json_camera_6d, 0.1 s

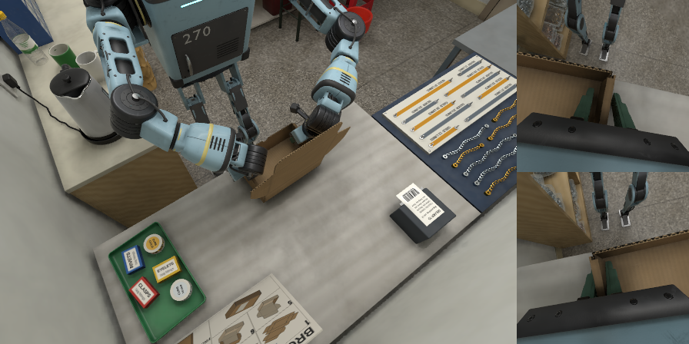R -59 -8 901, -22 12 97, 82 -51 25, 11. L 143 -128 956, -22 10 97, 83 -50 24, 33. Base. Camera 816, -3 -47 -88
{"right": {"position": [-0.059, -0.008, 0.901], "rotation": [-0.526, -0.850, -0.015, 0.822, -0.513, 0.245], "gripper": 0.011}, "left": {"position": [0.143, -0.128, 0.956], "rotation": [-0.512, -0.859, -0.024, 0.831, -0.502, 0.240], "gripper": 0.033}, "base": [0.000, 0.000, 0.000]}

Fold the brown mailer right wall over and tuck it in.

{"right": {"position": [-0.059, -0.013, 0.892], "rotation": [-0.519, -0.855, 0.015, 0.833, -0.502, 0.232], "gripper": 0.031}, "left": {"position": [0.140, -0.140, 0.941], "rotation": [-0.531, -0.844, 0.077, 0.831, -0.502, 0.238], "gripper": 0.034}, "base": [0.000, 0.000, 0.000]}
